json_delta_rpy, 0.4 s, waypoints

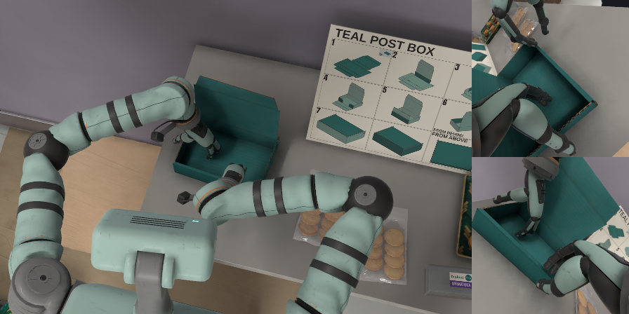R 477 -41 68, 7 -1 -100, 99 -14 7, 19, tips 12 24 104, 17 56 105, 3 56 105. L 569 78 28, 2 33 -95, 4 94 33, 75, tips 12 5 105, 18 -83 105, 3 -84 105. Base. Camera -71 -190 1413, 42 11 -90, 24 -97 0

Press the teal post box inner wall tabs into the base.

{"right": {"position": {"x": 4.3, "y": -5.6, "z": -10.8}, "rotation": {"roll": 0.0, "pitch": 0.0, "yaw": 2.7}, "grip": 0.25, "thumb": {"thumb_x": 0.1, "thumb_y": -0.3, "thumb_z": 0.1}, "index": {"index_x": 0.0, "index_y": 0.6, "index_z": -0.5}, "middle": {"middle_x": 0.0, "middle_y": 0.4, "middle_z": 0.0}}, "left": {"position": {"x": -1.6, "y": 1.4, "z": -6.9}, "rotation": {"roll": 1.0, "pitch": 0.6, "yaw": -0.4}, "grip": 0.98, "thumb": {"thumb_x": 0.1, "thumb_y": -0.9, "thumb_z": 0.0}, "index": {"index_x": -0.1, "index_y": 0.1, "index_z": 0.0}, "middle": {"middle_x": 3.8, "middle_y": -7.9, "middle_z": -0.1}}, "base": {"forward": 0.0, "left": -0.1, "turn_left": 0.0}}
